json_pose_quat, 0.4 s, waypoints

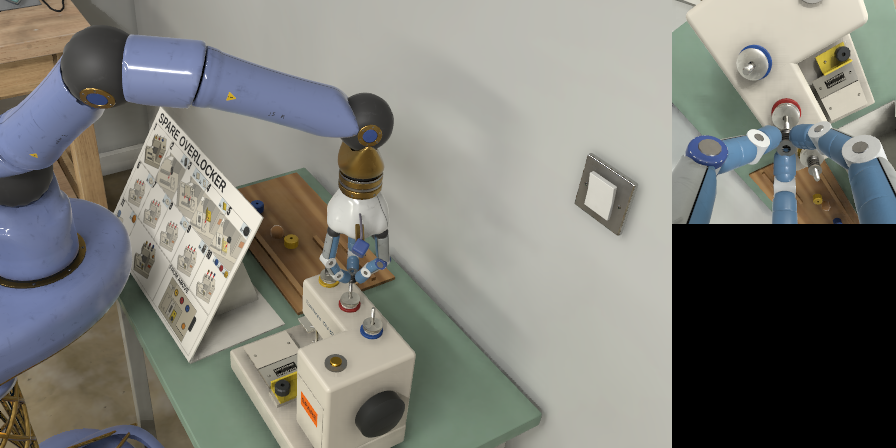R 358 -430 280, -1 0 -100, -29 96 0, 10, tips 0 -11 146, 12 7 146, -11 7 146. Base. Camera -288 -1024 1037, 57 56 -61, 72 -69 4
{"arm": {"position": [0.358, -0.430, 0.280], "rotation": [0.004, 0.145, -0.989, 0.002], "gripper": 0.010, "thumb": [0.000, -0.011, 0.146], "index": [0.012, 0.007, 0.146], "middle": [-0.011, 0.007, 0.146]}, "base": [0.000, 0.000, 0.000]}

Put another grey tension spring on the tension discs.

{"arm": {"position": [0.358, -0.429, 0.277], "rotation": [-0.002, 0.145, -0.989, 0.002], "gripper": 0.000, "thumb": [0.000, -0.006, 0.144], "index": [0.005, 0.004, 0.142], "middle": [-0.005, 0.004, 0.143]}}
